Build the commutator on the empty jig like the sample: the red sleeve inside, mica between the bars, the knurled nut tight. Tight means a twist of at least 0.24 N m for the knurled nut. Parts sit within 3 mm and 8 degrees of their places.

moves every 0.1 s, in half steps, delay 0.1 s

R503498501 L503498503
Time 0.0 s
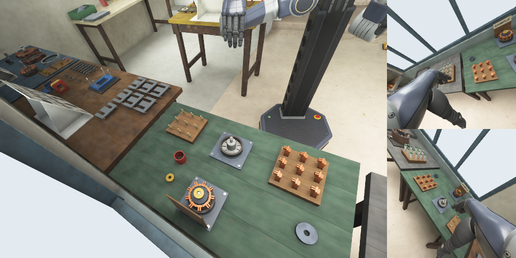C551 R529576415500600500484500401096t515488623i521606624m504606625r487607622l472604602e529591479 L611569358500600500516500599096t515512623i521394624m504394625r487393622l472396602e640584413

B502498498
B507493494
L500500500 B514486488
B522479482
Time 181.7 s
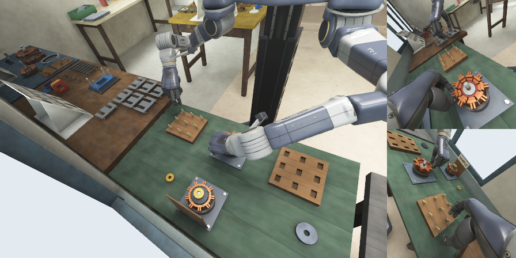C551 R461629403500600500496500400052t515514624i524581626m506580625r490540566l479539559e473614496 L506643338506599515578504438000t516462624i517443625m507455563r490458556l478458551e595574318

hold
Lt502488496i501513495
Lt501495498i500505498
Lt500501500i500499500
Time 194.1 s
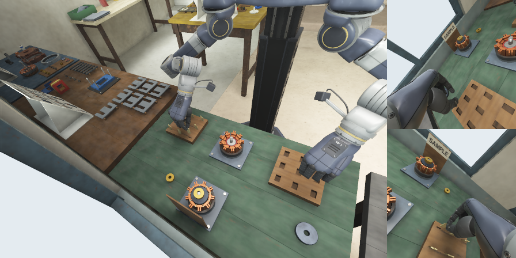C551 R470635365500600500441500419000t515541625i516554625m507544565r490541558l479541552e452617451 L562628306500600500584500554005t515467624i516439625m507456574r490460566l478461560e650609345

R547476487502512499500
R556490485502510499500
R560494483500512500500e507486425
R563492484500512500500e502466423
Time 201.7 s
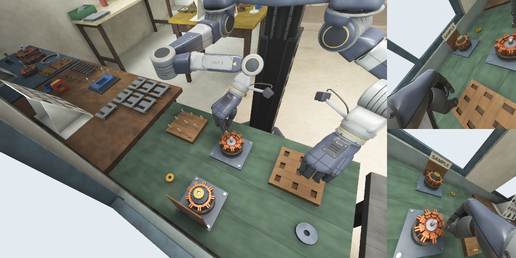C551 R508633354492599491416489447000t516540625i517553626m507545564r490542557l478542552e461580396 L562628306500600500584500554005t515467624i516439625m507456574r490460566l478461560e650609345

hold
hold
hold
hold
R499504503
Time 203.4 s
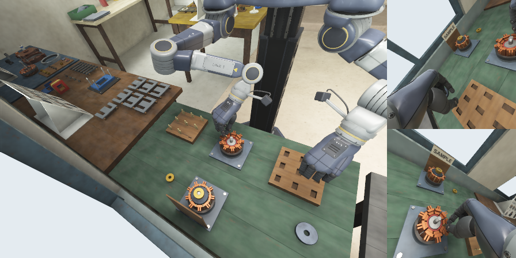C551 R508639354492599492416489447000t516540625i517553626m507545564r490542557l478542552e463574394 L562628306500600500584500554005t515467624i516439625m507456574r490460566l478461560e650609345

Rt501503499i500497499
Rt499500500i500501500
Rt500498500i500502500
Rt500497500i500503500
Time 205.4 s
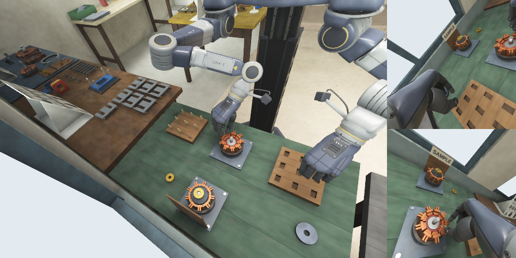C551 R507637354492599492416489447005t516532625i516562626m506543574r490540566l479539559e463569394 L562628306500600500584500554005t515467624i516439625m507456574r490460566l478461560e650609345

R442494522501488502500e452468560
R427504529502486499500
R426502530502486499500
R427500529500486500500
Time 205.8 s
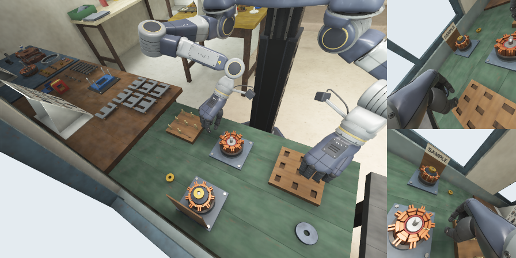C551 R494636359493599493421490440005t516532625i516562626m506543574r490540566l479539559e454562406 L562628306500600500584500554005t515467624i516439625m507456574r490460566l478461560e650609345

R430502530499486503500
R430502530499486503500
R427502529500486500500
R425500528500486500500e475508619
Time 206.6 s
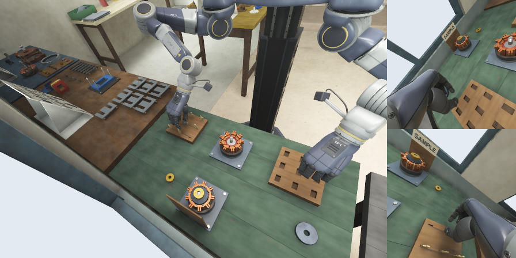C551 R462638370493599492436489424005t516532625i516562626m506543574r490540566l479539559e441560453 L562628306500600500584500554005t515467624i516439625m507456574r490460566l478461560e650609345

R479530511500496500500
R495524504
R501510502
hold
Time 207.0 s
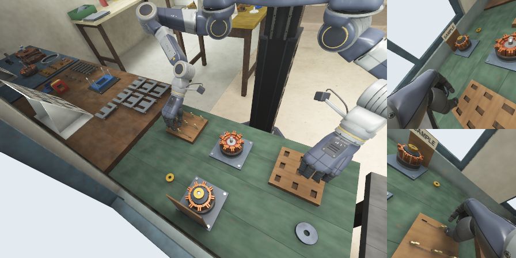C551 R457644372493599491439489422005t516532625i516562626m506543574r490540566l479539559e441563461 L562628306500600500584500554005t515467624i516439625m507456574r490460566l478461560e650609345

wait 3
R503498501
hold
hold
R503508503e499502494
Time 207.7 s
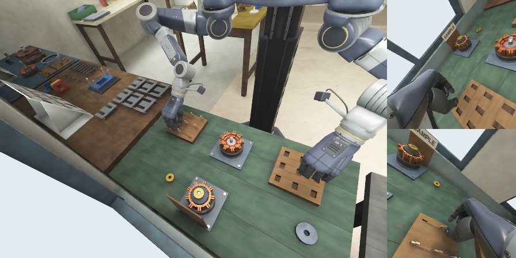C551 R457643372493599491439489422005t516532625i516562626m506543574r490540566l479539559e441563461 L562628306500600500584500554005t515467624i516439625m507456574r490460566l478461560e650609345

R504516505
R502518504
R500516504
hold
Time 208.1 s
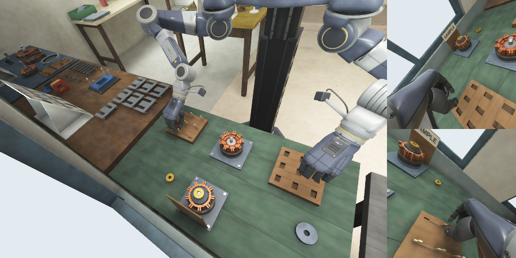C551 R458647373493599491439489422005t516532625i516562626m506543574r490540566l479539559e441565460 L562628306500600500584500554005t515467624i516439625m507456574r490460566l478461560e650609345

R501502502
hold
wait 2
R500498500t500506500i501494500
R498498501
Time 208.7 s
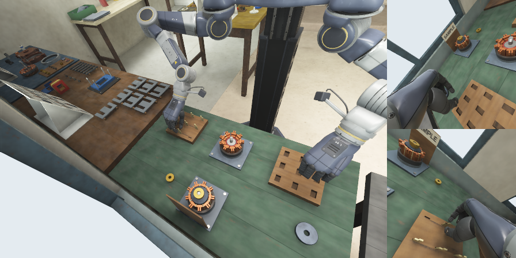C551 R458648373493599491439489422005t516532625i516562626m506543574r490540566l479539559e441566460 L562628306500600500584500554005t515467624i516439625m507456574r490460566l478461560e650609345

Rt500506500i501493500
R500500500t499506499i500493499
Rt499503499i500495499
Rt500506498i501493498m500500499r500500499l500500499
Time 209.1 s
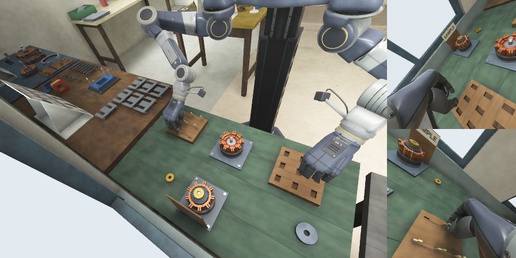C551 R457648373493599491439489422000t515539625i516554626m506543574r490540566l479539559e441566460 L562628306500600500584500554005t515467624i516439625m507456574r490460566l478461560e650609345

Rt501508497i501492497m500500497r500500497l501500497
hold
Rm500500497r500500497l501500497
Rm500500497r500500497l500500498e499526513
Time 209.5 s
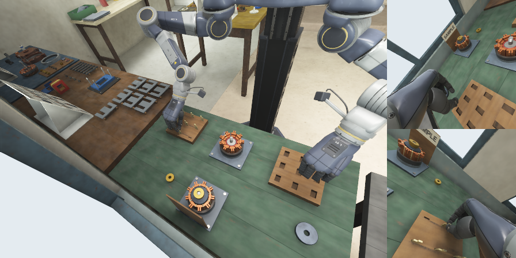C551 R457648373493599491439489422000t515540624i516553626m507543572r490540563l479539557e441566460 L562628306500600500584500554005t515467624i516439625m507456574r490460566l478461560e650609345

Rm500500497l500500498e500554526
Rm500500497r500500497l500500498e504566529
Re508572529
Rm500500497r500501498l500501498e513574525
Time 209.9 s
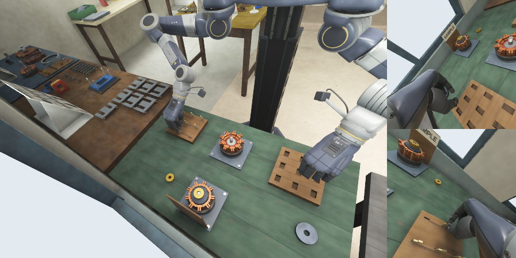C551 R457648373493599491439489422000t515540624i516553626m507543568r490540560l479539554e441576465 L562628306500600500584500554005t515467624i516439625m507456574r490460566l478461560e650609345

Re517572523
Re521574519
Rm500501498r500501499l500501499e524572516
R501496502e517546508
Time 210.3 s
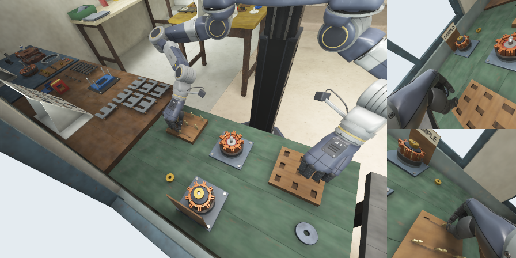C551 R457648373493599492439489422000t515540624i516553626m507544566r490541558l479540553e445592470 L562628306500600500584500554005t515467624i516439625m507456574r490460566l478461560e650609345

R501492502
R501486502
R501480502
R500464500500496500500
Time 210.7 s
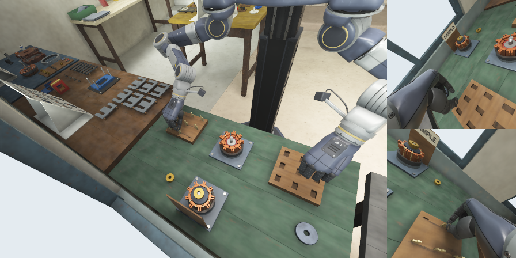C551 R457646373493599492439489422000t515540624i516553626m507545564r490542558l478541552e447597472 L562628306500600500584500554005t515467624i516439625m507456574r490460566l478461560e650609345

R502448499500490500500
R510444498500486500500
R519448494500484500500e489462494
R533466486500486500500
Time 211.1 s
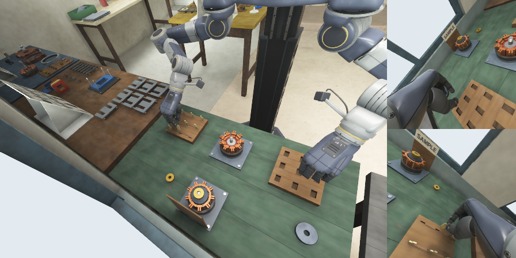C551 R458636372494599491444489418000t515540624i516553626m507545564r490542558l478541552e445591472 L562628306500600500584500554005t515467624i516439625m507456574r490460566l478461560e650609345

R547486478500490500500
R554496473500492500500e485500445
R556496474500492500500
R557494476500492500500
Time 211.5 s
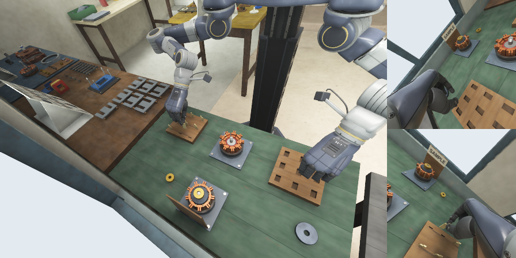C551 R467632367494599491451489413000t515540624i516553626m507545564r490542558l478541552e442588463 L562628306500600500584500554005t515467624i516439625m507456574r490460566l478461560e650609345

R557494476498492501500
R556494474498492501500e495500432
R556494474500492500500
R556492474500490500500
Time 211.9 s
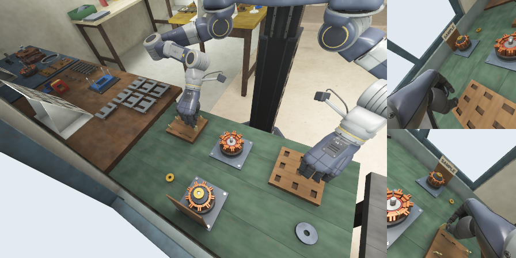C551 R480631361495599490457489411000t515540624i516553626m507545564r490542558l478541552e441589449 L562628306500600500584500554005t515467624i516439625m507456574r490460566l478461560e650609345

R557494476499490498500
R555496476499492498500e511496434
R554494475500492500500
R556494474500492500500
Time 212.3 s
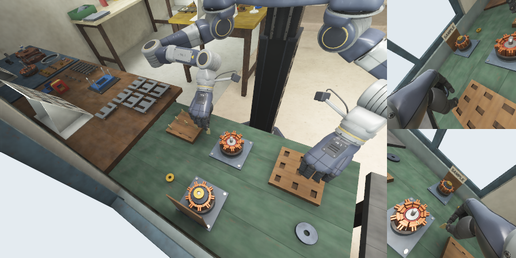C551 R492630355496599490463489408000t515540624i516553626m507545564r490542558l478541552e442589434 L562628306500600500584500554005t515467624i516439625m507456574r490460566l478461560e650609345

R554496475500492500500
R542502480500494500500
R526508489500496500500e512500471
R514508496
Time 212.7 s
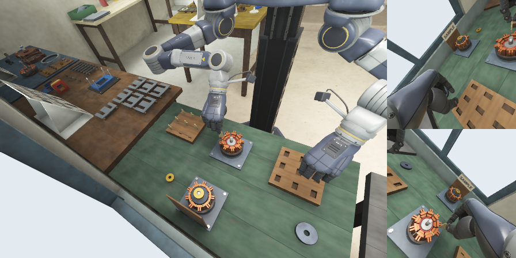C551 R503629350496599490468489406000t515540624i516553626m507545564r490542558l478541552e446589421 L562628306500600500584500554005t515467624i516439625m507456574r490460566l478461560e650609345

Rt502507498r500501500
hold
hold
hold
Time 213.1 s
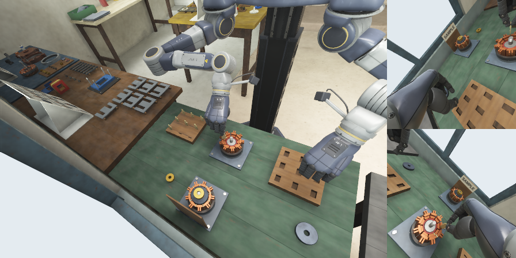C551 R505630349496599490469489406000t516540624i516553626m507545564r490542558l478541552e447589419 L562628306500600500584500554005t515467624i516439625m507456574r490460566l478461560e650609345

hold
R500500504499496498500
R498502505499494498500
R497506503
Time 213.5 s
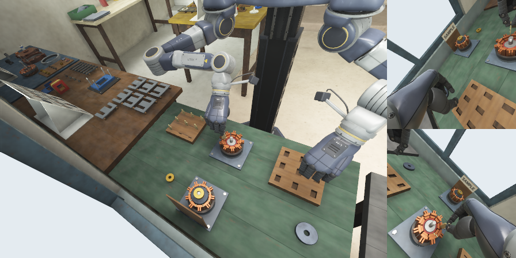C551 R505631349497599490470489405000t516540624i516553626m507545564r490543558l478541552e446589420 L562628306500600500584500554005t515467624i516439625m507456574r490460566l478461560e650609345

R499508503500498500500
R501508502
R499508503
hold
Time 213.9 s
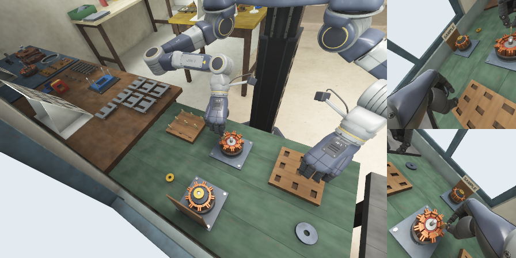C551 R505632349498599490472489405000t516540624i516553626m507545564r490543558l478541552e446590421 L562628306500600500584500554005t515467624i516439625m507456574r490460566l478461560e650609345

hold
R501500502
hold
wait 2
R501502502
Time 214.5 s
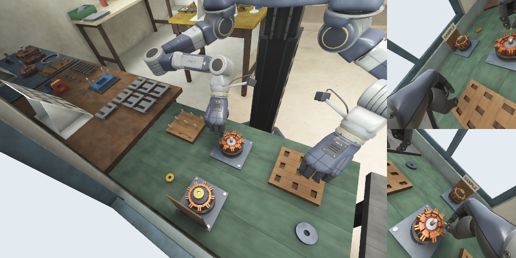C551 R505633349498599490472489405000t516540624i516553626m507545564r490543558l478541552e446591422 L562628306500600500584500554005t515467624i516439625m507456574r490460566l478461560e650609345

R501508502
R501510502
R499510503
R499512503
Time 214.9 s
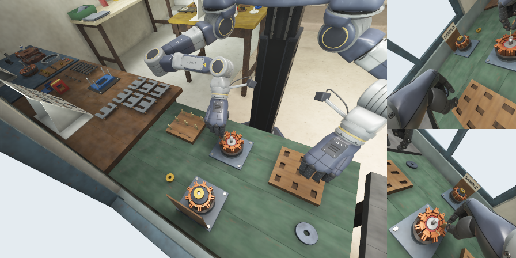C551 R505635349498599490472489405000t516540624i516553626m507545564r490543558l478541552e446592422 L562628306500600500584500554005t515467624i516439625m507456574r490460566l478461560e650609345

R501512502
R501510502498498501500
R502510504
R500510504
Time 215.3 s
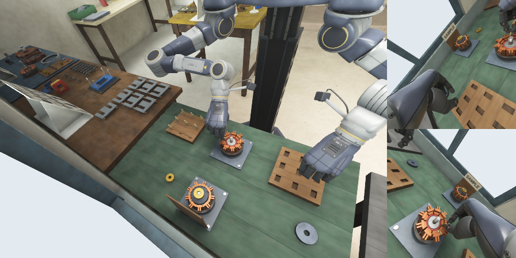C551 R505638349497599489473489404000t516540624i516553626m507545564r490543558l478541552e446594423 L562628306500600500584500554005t515467624i516439625m507456574r490460566l478461560e650609345

R500508504e501496497
R501504502
hold
hold
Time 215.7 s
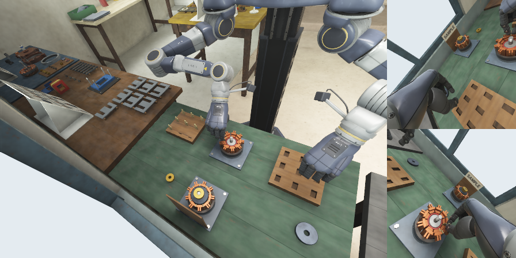C551 R505639349497599489473489404000t516540624i516553626m507545564r490543558l478541552e446594422 L562628306500600500584500554005t515467624i516439625m507456574r490460566l478461560e650609345

hold
Rt501504499i501495499
Rt500501500i500499500
Rt500499500i500501500
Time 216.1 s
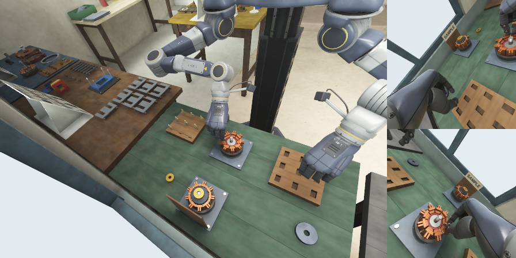C551 R505639349497599489473489404000t516540624i516553626m507545564r490543558l478541552e446594422 L562628306500600500584500554005t515467624i516439625m507456574r490460566l478461560e650609345

Rt500498500i500502500
Rt500496500i499504500
Rt500493500i499507499m500500502r500499501l500499501
Rt500493500m500498504r500500502l501498503
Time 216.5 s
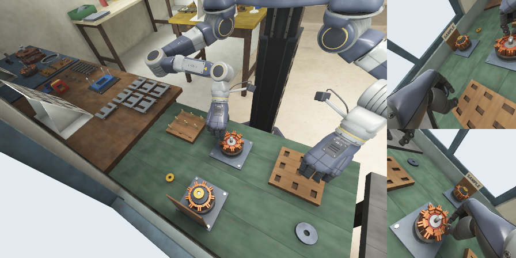C551 R505639349497599489473489404000t515537624i516556626m507545564r490542558l478541552e446594422 L562628306500600500584500554005t515467624i516439625m507456574r490460566l478461560e650609345

Rt500493500m500498505r500497504l500498505
Rt500494500m500498504r500497504l500499505
Rt499496500m500499503r500498504
Rt499497500m500500502
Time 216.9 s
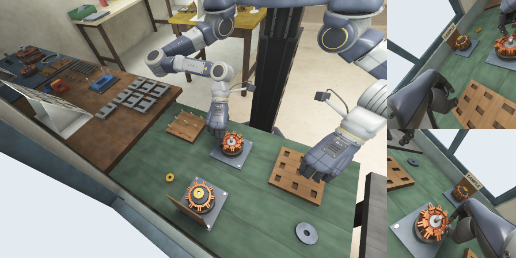C551 R505639349497599489473489404006t516530624i515561625m507542570r490539562l478539557e446594422 L562628306500600500584500554005t515467624i516439625m507456574r490460566l478461560e650609345

R499496503m500500502r500500502l501500502
Rm500500502
Rt500502501m500501502r500501501
Rt500503500r500501501
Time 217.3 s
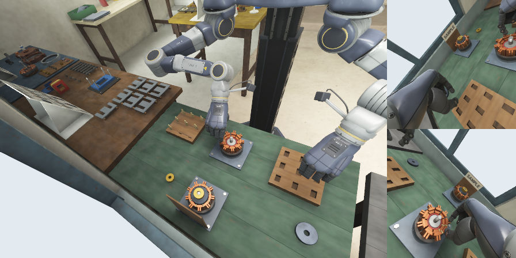C551 R505639349497599489473489404008t515528624i515562625m507542572r490539565l479539559e446593423 L562628306500600500584500554005t515467624i516439625m507456574r490460566l478461560e650609345

Rt500503500m499501501
Rt500502500m499501501
R497494503500502500500
R491484508
R476480515500504500500
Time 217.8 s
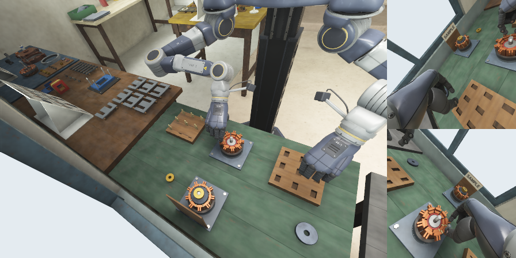C551 R505638349497599489472489405006t515532624i515562625m506543574r490540565l479539560e446593423 L562628306500600500584500554005t515467624i516439625m507456574r490460566l478461560e650609345

R451490527500510500500
R433498537500514500500e479494574
R428500540500514500500
R428500540501514502500
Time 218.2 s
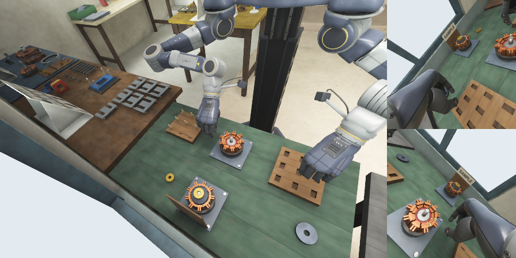C551 R495636355497599489466489407005t515532624i515562625m506543574r490540565l479539560e443592433 L562628306500600500584500554005t515467624i516439625m507456574r490460566l478461560e650609345

R428502540501514502500e492490584
R429502537500514500500
R430502539500514500500
R430502539500514500500e507490577
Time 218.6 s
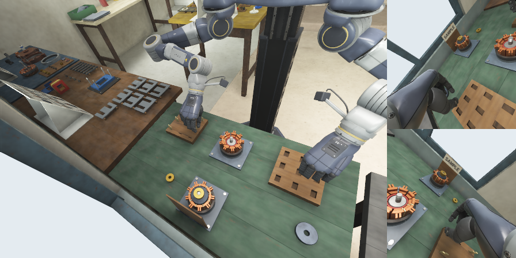C551 R479637363495599490456489411005t515532624i515562625m506543574r490540565l479539560e441590452 L562628306500600500584500554005t515467624i516439625m507456574r490460566l478461560e650609345

R430502539500514500500
R428502540500514500500
R427502538500514500500e517486565
R430504539500514500500
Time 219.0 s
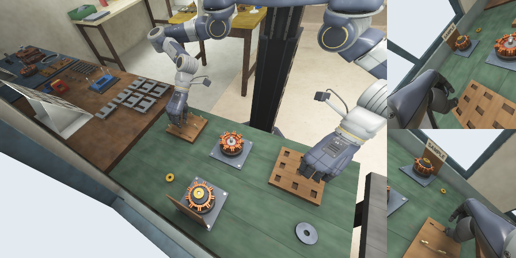C551 R462637371494599490447489416005t515532624i515562625m506543574r490540565l479539560e444589470 L562628306500600500584500554005t515467624i516439625m507456574r490460566l478461560e650609345

R432508540501512502500
R441514534501510502500e519496544
R467526520500506500500
R489530509
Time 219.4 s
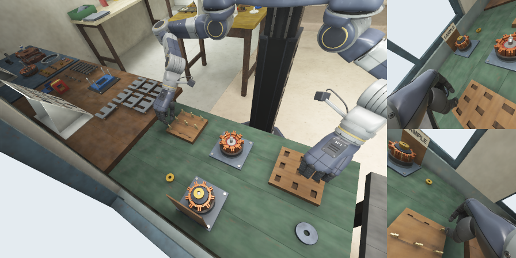C551 R448639379493599491439489421005t515532624i515562625m506543574r490540565l479539560e448587482 L562628306500600500584500554005t515467624i516439625m507456574r490460566l478461560e650609345

R499518503
hold
hold
R503506501
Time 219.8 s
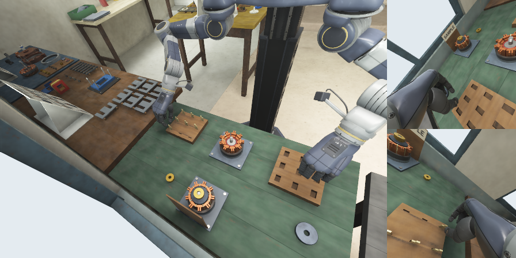C551 R446644380493599492439489422005t515532624i515562625m506543574r490540565l479539560e449589483 L562628306500600500584500554005t515467624i516439625m507456574r490460566l478461560e650609345

R500514500
R500516500
R503514501
R501508502
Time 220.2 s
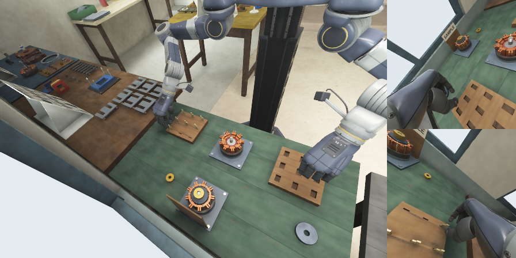C551 R446646380493599492439489422005t515532624i515562625m506543574r490540565l479539560e450591483 L562628306500600500584500554005t515467624i516439625m507456574r490460566l478461560e650609345

hold
hold
hold
R503500501t500505500i500496500
hold
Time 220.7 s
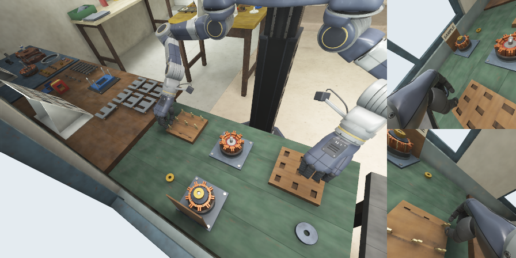C551 R446647380493599492439489422005t515532624i515562625m506543574r490540565l479539560e450592483 L562628306500600500584500554005t515467624i516439625m507456574r490460566l478461560e650609345

R503500501t500505500i500496500
Rt500505500i501496500
Rt500505500i501496500
Rt500505500i501496500
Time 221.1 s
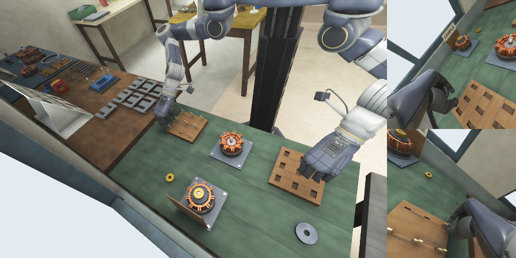C551 R446648380493599492439489422000t515539625i516556625m506544574r490540565l479539560e450592483 L562628306500600500584500554005t515467624i516439625m507456574r490460566l478461560e650609345

Ri500496500
Rt500504499i500497499
Rt501508497i501493497m500500497r500501498l500500498
R501496502r500500497
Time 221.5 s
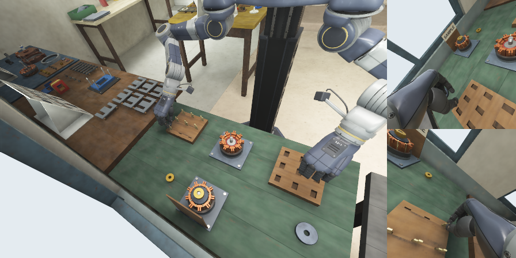C551 R446648380493599491439489422000t515541625i516555626m506544574r490540565l479539559e450592483 L562628306500600500584500554005t515467624i516439625m507456574r490460566l478461560e650609345

R501490502t501508497i501492497m500500497l500500497
R503484501m501500497r500500497e494486496
R503478501m501500497r500500497l501501498
R501466502500488500500m500500497r500500497l501501498
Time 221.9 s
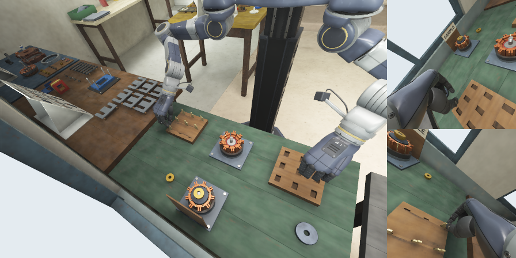C551 R446645380493599491439489422000t515542624i516554625m506544569r490540562l479539556e450591483 L562628306500600500584500554005t515467624i516439625m507456574r490460566l478461560e650609345

R501456502500476500500
R501454502500470500500m500500497r499501498l500500498e501430517
R502456499500466500500
R515466489498468501500
